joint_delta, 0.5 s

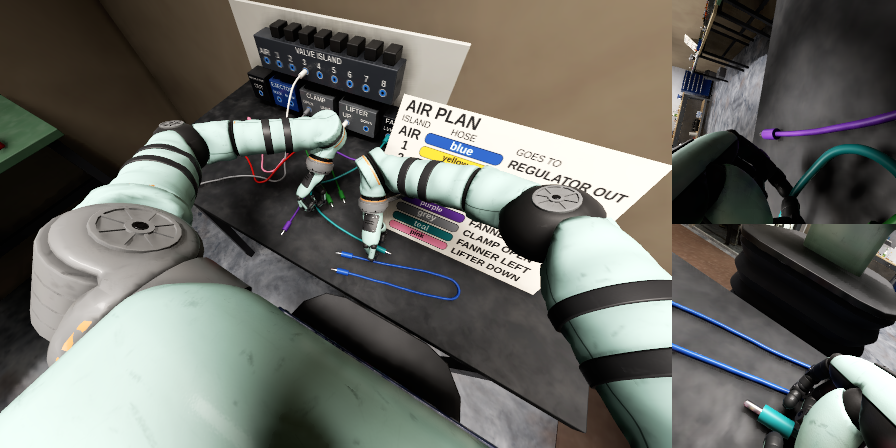R joints 92 -4 -99 55 -94 111 39, 336 73 8, 8 -31 -95, -100 -5 -7, 15, tips 14 20 90, 14 58 92, 5 37 62. L joints 50 61 -56 100 150 -136 -116, 353 269 23, -10 -37 -92, 88 -46 8, 0, tips 14 -30 91, 16 -44 92, 5 -38 53. Torso joints 274. Base. Head 30 56. Camera 102 38 534, 40 28 -87, 50 -87 -5

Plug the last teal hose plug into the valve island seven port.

R479497514489475507497501t500500500i500499499m500500500 L499498500498498500499501t502490494i502509494m500500500 T501
